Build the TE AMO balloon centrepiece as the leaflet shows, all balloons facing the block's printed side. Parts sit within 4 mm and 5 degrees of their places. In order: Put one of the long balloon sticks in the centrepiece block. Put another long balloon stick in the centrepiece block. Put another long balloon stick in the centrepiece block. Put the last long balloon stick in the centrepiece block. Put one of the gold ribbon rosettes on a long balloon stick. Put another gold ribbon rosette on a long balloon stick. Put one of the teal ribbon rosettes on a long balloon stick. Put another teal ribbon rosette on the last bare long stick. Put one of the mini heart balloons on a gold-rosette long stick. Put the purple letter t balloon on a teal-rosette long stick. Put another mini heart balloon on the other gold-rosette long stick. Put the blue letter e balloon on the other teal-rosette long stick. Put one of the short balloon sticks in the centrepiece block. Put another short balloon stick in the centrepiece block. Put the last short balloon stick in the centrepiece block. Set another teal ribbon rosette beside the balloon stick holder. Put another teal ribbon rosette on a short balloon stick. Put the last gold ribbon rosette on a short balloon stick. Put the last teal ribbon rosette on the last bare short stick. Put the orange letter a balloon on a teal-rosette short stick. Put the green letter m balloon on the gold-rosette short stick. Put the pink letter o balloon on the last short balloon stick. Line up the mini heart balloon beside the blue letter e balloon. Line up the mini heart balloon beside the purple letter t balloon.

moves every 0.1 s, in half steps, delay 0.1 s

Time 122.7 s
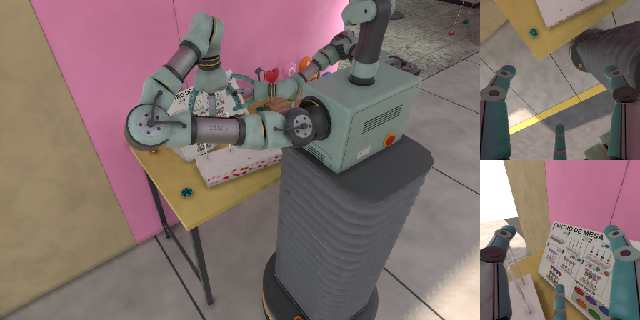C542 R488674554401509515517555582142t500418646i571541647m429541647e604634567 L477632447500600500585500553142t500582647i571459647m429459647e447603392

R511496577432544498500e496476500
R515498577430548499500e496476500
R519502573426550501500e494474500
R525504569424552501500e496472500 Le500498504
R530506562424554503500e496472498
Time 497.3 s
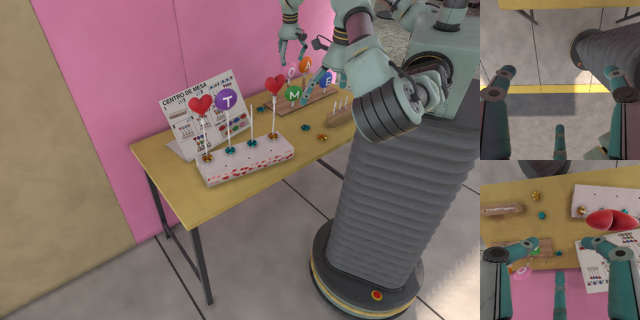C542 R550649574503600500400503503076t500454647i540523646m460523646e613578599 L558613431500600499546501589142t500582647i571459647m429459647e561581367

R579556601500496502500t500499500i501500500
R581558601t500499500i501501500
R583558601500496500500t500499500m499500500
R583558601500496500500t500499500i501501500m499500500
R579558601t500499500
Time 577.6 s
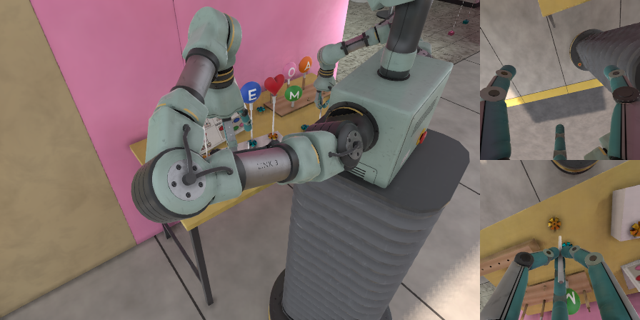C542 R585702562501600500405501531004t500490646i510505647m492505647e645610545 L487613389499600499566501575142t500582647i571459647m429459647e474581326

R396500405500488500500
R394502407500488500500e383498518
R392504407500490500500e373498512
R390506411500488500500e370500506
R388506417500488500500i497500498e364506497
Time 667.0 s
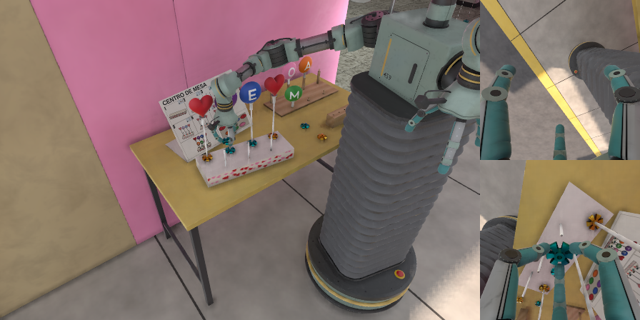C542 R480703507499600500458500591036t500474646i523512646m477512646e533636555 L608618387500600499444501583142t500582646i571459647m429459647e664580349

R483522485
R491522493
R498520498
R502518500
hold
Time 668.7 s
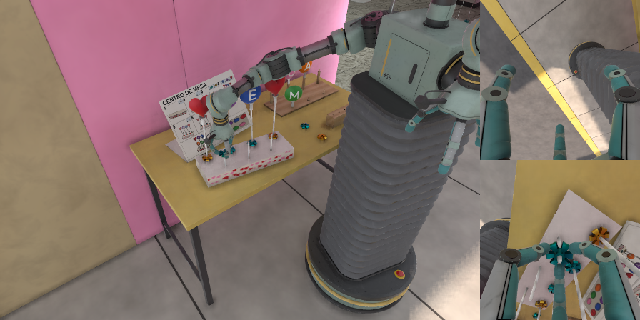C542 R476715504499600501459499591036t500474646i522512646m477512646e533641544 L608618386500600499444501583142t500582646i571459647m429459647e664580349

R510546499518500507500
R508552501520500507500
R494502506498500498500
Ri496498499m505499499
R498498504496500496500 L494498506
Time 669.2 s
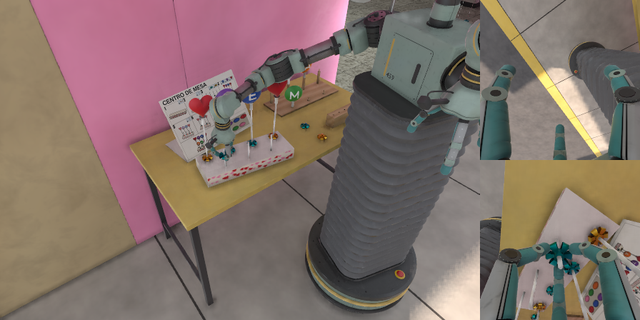C542 R476718504495600507459491591036t500474646i522512646m476511646e533643540 L609618386500600499444500583142t500582646i571459647m429459647e662579349

hold
R498500504496500498500
R498502504500500500500i499498499
Re498492496
hold
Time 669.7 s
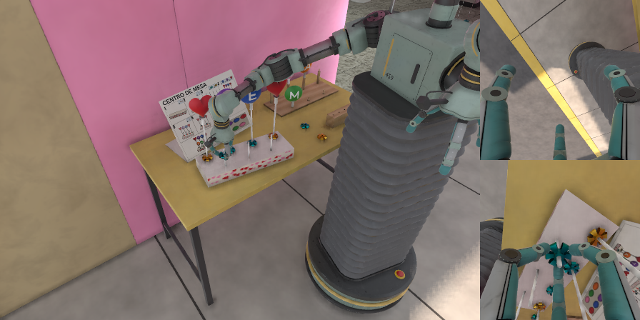C542 R476717504496600506459493591036t500474646i520513645m475511646e533642541 L609618386500600499444500583142t500582646i571459647m429459647e663579349

Re494482494
hold
Ri499497500m507501498
hold
hold
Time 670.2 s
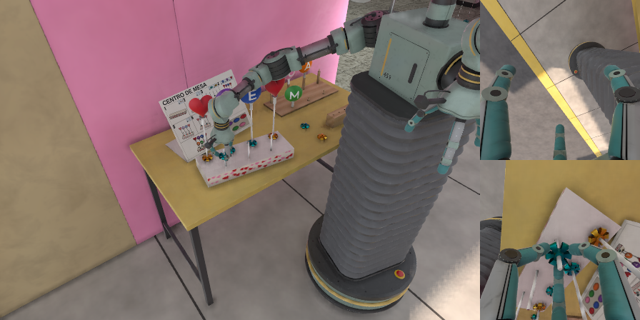C542 R476718504496600506459493591036t500474646i521512646m476512646e533640541 L608618387500600499444501583142t500582646i571459647m429459647e663580349

R502498502500500500500
hold
hold
Re497492492
Re493480490
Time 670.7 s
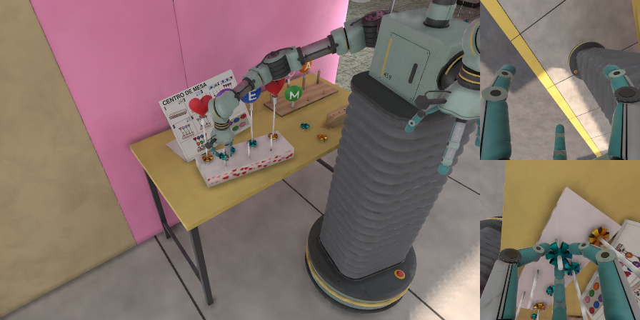C542 R476718504497600506459493591035t500474646i522512646m477513646e532640541 L608618387500600499444501583142t500582646i571459647m429459647e663580349

Ri498498499m505498498e491472491
Re489468487
Re491468487
Re491468483
Re491468481
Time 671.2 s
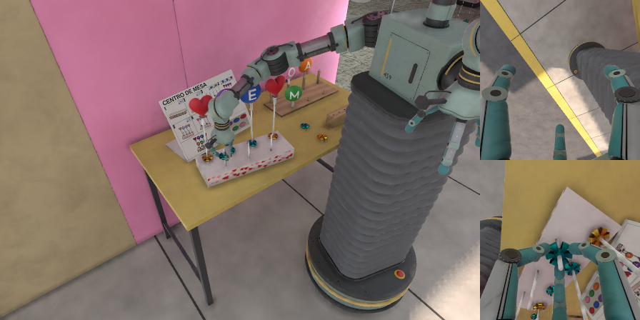C542 R476718504497600506459493591035t500474646i522512646m477512646e531635541 L608618387500600499444501583142t500582646i571459647m429459647e664580349

Re493470478
Re492472476
hold
hold
Rm504497499
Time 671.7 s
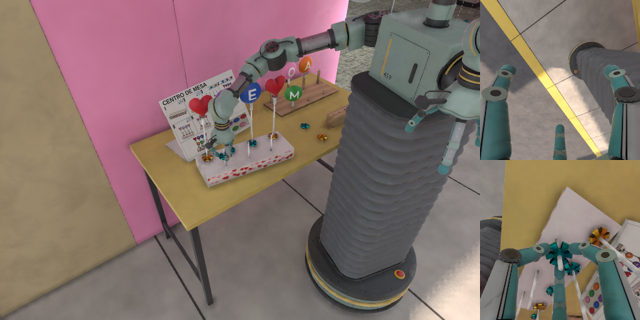C542 R476718504497600506459493591035t500474646i522512646m477512646e529628538 L608618387500600499444501583142t500582646i571459647m429459647e664580349

hold
hold
R502504502502500502500
R504512500506500504500
R506518500508500505500
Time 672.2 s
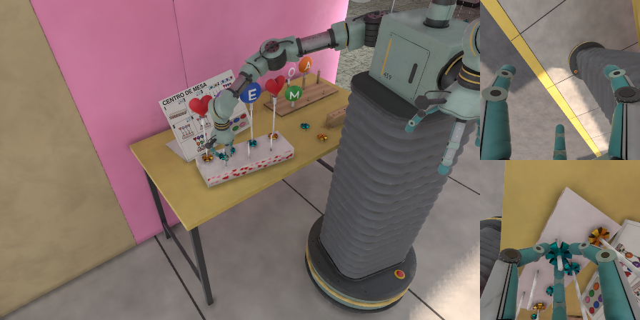C542 R476719504496600507459492591035t500474646i521512646m476512646e529628538 L608618387500600499444501583142t500582646i571459647m429459647e664580349

R508522499510500505500t500502499i499499499m504498498
R508522501510500505500i500499500m503499499
R508520501510500505500
R506514502i498499499m503500499
hold
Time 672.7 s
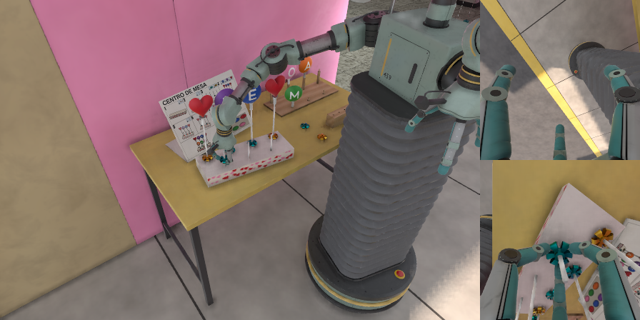C542 R477723503493599514459484590036t500474646i522512646m477513646e530630534 L608618387500600499444501583142t500582646i571459647m429459647e664580349

hold
hold
hold
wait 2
R502512504
R502524504
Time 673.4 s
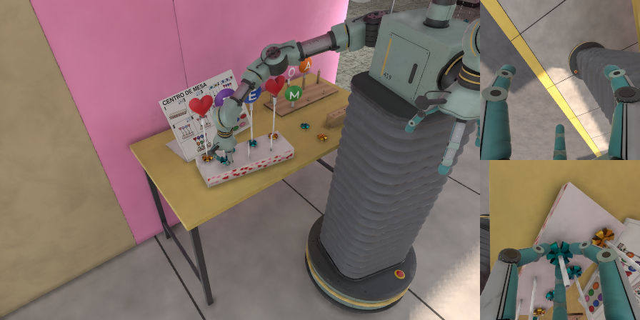C542 R477724504492599515459483590035t500474646i522512646m478513646e530631533 L608618387500600499444501583142t500582646i571459647m429459647e664580349

R502534504
R502534502
R502526502
hold
hold
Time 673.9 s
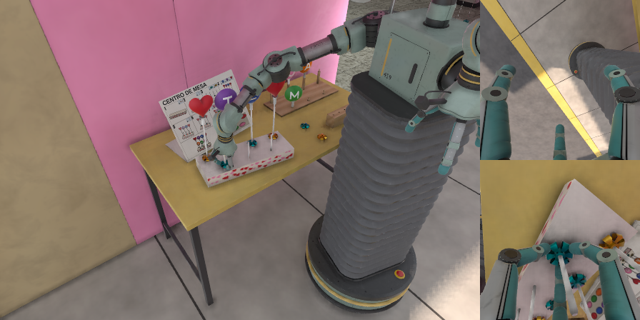C542 R477731503493599515459483590035t500474646i522513646m477513646e532636530 L608618386500600499444501583142t500582646i571459647m429459647e664580349

Rt500502500i497498499m503498499
Rm504498499
Ri496498499
Rt500501500i498498499m503498499
Rt500495500i503501500m498501500
Rt500489501i509505501m492505501
Rt500488501i511506501m490506501
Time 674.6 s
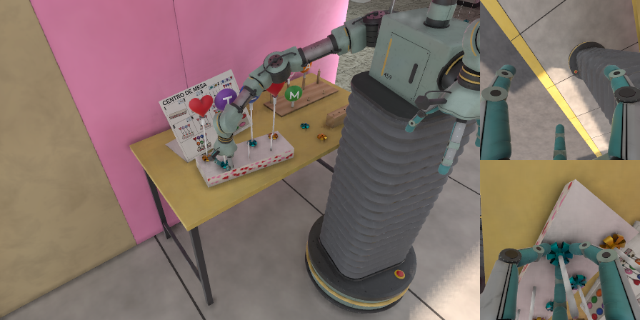C542 R477731503493599515459483590036t500474645i522513646m477513646e532637530 L608618387500600499444501583142t500582646i571459647m429459647e663580349

Rt500487502
Rt500488502
Rt500488502
R506502502t500489502
R506492502t500490502e497492492
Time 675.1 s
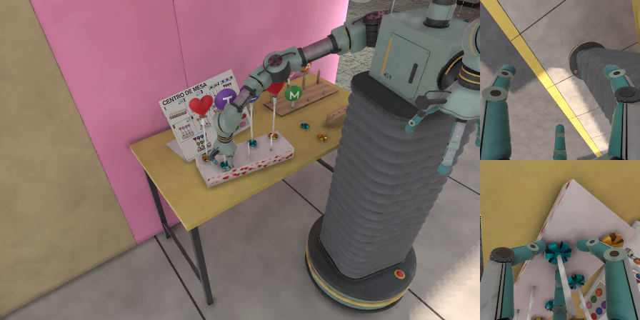C542 R476730504492599515460483590057t500465645i533519647m467519647e532637530 L608618387500600499444501583142t500582646i571459647m429459647e663580349

R506474500t500490502
R504446498t500498501
R506422498t500505500
R510406495t500506499
R512394493t500505499
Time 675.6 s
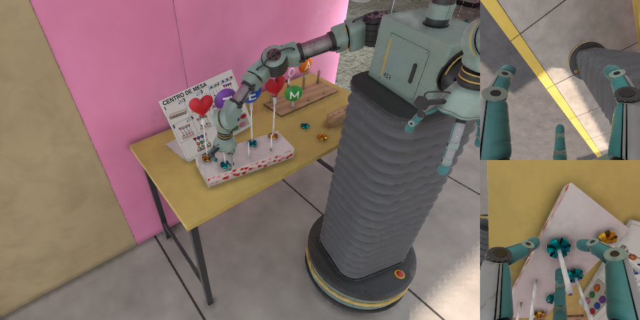C542 R477724503492599515459483590063t500457648i533519647m467519647e530630533 L608618386500600499444501583142t500582646i571459647m429459647e664580349

R520392493500494498500
R534398496500482496500
R548412501498468494500
R563428506498460494500e498434556
R573442513498456494500
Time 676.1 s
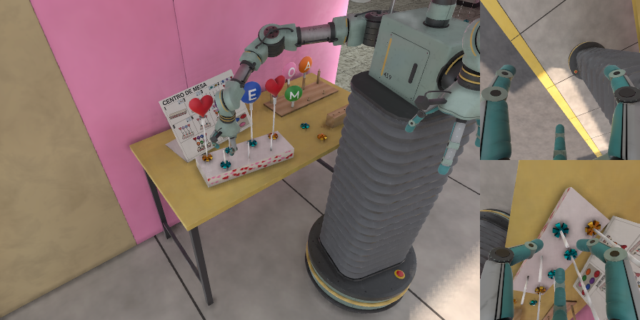C542 R481704501492599514452484586060t500462647i533519647m467519647e527614542 L608618386500600499444501583142t500582646i571459647m429459647e664580349

R581456517498454494500
R586468520497454492500
R590478520495454492500
R592486524495454492500
R598496530495454492500
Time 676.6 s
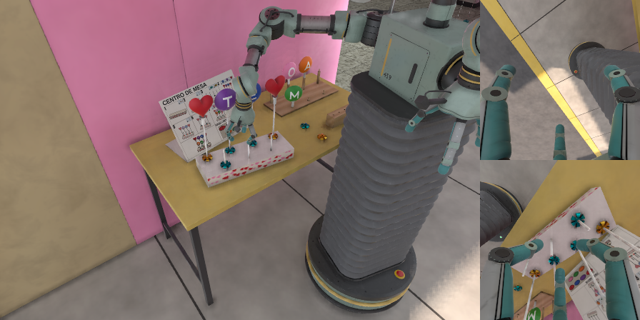C542 R499695504492599509425488565060t500462647i533519647m467519647e529604558 L608618387500600499444501583142t500582646i571459647m429459647e664580349

R602504533497454492500
R605512537498454494500
R605518537498454494500
R605524537495454492500
R603528539495456492500
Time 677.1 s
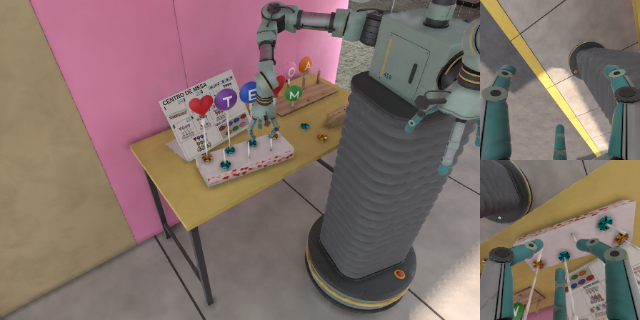C542 R517697510494600505409492540060t500462647i533519647m467519647e532605568 L608618387500600499444501583142t500582646i571459647m429459647e664580349

R601532542495454492500
R599534544498454494500
R595536542498456494500
R587534538498460494500
R570532533498466494500
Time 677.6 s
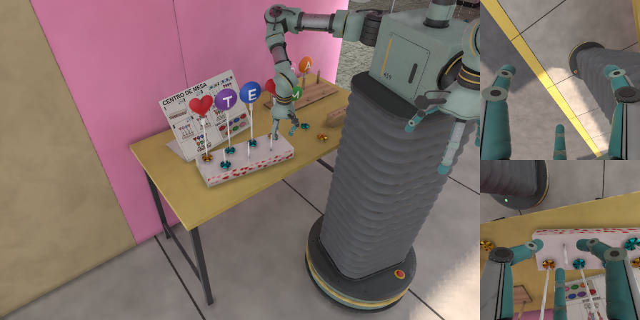C542 R540704518498600501400498506060t500462647i533519647m467519647e537613580 L608618387500600499444501583142t500582646i571459647m429459647e663580349

R552522527498474496500
hold
R514504507
hold
hold
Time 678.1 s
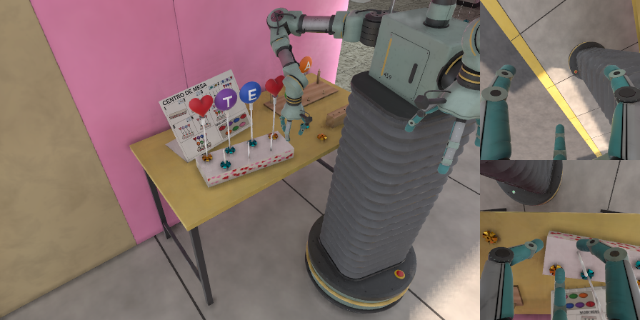C542 R548708522500600500400500492060t500462647i533519647m467519647e539616583 L608618387500600499444501583142t500582646i571459647m429459647e663580349

R502498502
B500500499
B500500492
B499501480
B499502466
B498503452
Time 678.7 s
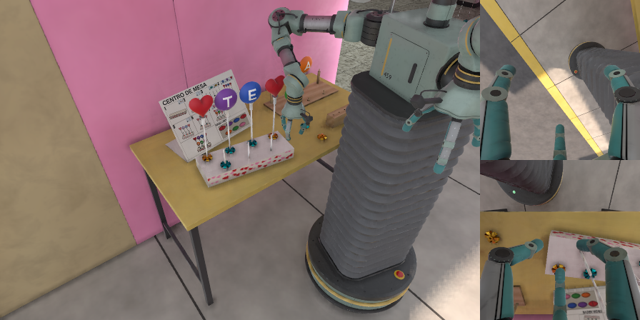C542 R549708526500600500400500496060t500462647i533519647m467519647e545616589 L604618388500600499447501585142t500582646i571459647m429459647e656580348

B498503441
B498504434
B498504429
B497504426
B497504427
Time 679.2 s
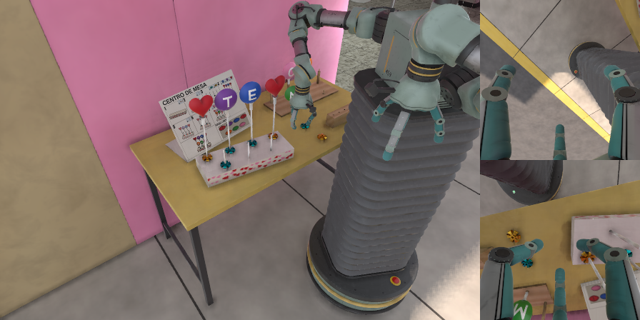C542 R560708544500600500401500517060t500462647i533519647m467519647e567616605 L586618398500600499466501594142t500582646i571459647m429459647e630580347

B497504432
B498503439
B498502449
B499502462
L502498500 B499502476
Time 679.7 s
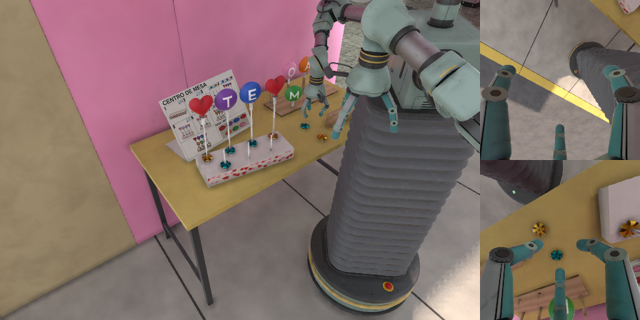C542 R578708561500600500408500540060t500462647i533519647m467519647e599616619 L567618413500600499490501599142t500582646i571459647m429459647e598580354

B500501489
hold
hold
hold
hold
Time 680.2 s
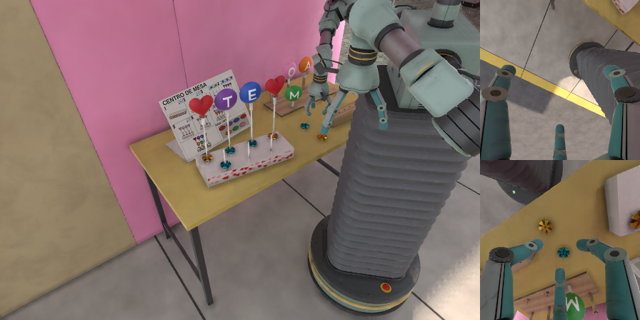C542 R581708564500600500410500544060t500462647i533519647m467519647e605616621 L564618416500600499494501600142t500582646i571459647m429459647e592580356

R512514499
R522532499t500499500m499500500
R538556498500498500500
R548570495i502501500m498501500
R556578494t500499500e524574500
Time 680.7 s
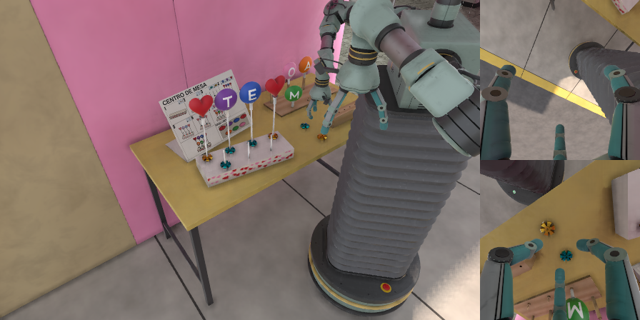C542 R584714563500600500410500543061t500461647i533519647m467519647e606619621 L564618416499600499494501600142t500582646i571459647m429459647e592580356

R556578494500498500500e532580500
R550570497e530570498
R540556499e520548497
R526534498
hold
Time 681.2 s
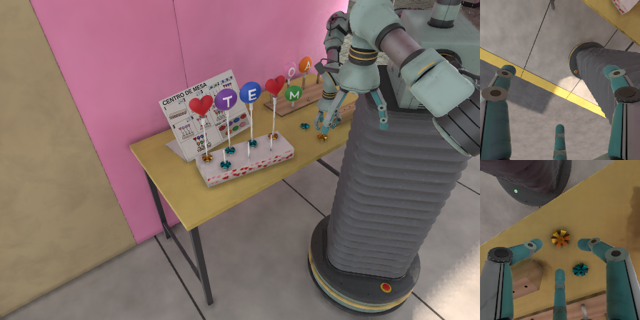C542 R594729562500600500409500542064t500460647i535520646m465520647e610633620 L564618417499600499494501600142t500582646i571459647m429459647e592580356

hold
hold
hold
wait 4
R498510500500492500500
R496524500500482500500
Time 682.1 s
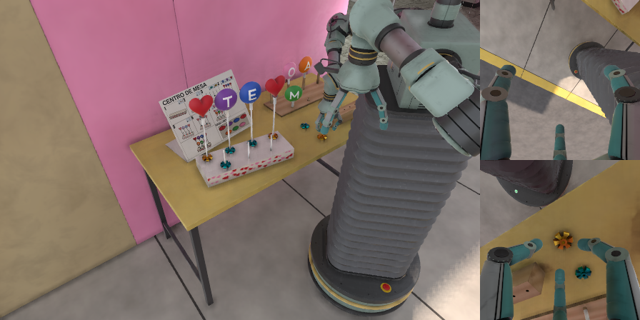C542 R595730562500600500409500542064t500460647i535520646m465520647e611635620 L564618416499600499494501600142t500582646i571459647m429459647e592580356

R492536499500474500500
R492544499500470500500
R492548499500474500500
R494550498500480500500
R498548498
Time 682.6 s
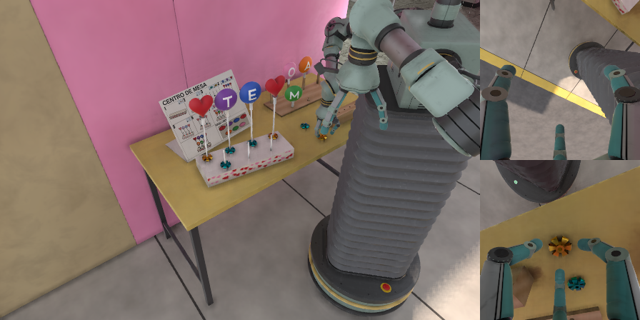C542 R593738562500600500403500526064t500460647i535520646m465520647e609638617 L564618416499600499494501600142t500582646i571459647m429459647e592580356

R498544500
R500530500
hold
R502504500
Rt500504500i497498500m504498500
